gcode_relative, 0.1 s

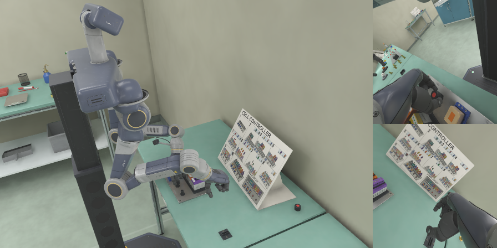R 329 -319 143, 0 0 -100, 100 9 0, 26, tips 15 19 124, 15 75 126, 6 43 74, -10 40 66, -21 39 60. L 241 -51 40, -1 0 -100, 44 90 -1, 10, tips 16 -29 124, 16 -63 125, 7 -45 63, -10 -43 56, -22 -41 51. Base. Camera -68 -1171 986, 29 82 -49, 92 -38 -9

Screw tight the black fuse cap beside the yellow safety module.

T2 G91 G1 X0.0 Y0.0 Z0.0 A0.0 B0.0 C0.0 S13.5
T2 M100 (thumb) -0.1 1.7 0.1
T2 M100 (index) 0.2 -1.7 0.1
